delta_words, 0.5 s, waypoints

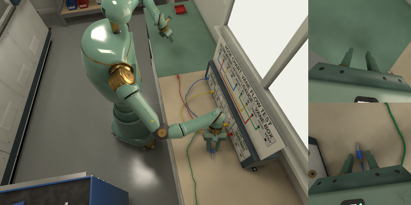R 250 965 296, -2 86 -51, -100 0 4, 38. L 55 844 1104, 35 91 23, 55 0 -84, 38. Base. Camera 1813, -6 84 54, 100 8 0

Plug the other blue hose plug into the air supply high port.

R down 12 tipaway 0 close 38 L right 1 away 1 tipaway 0 B500500500
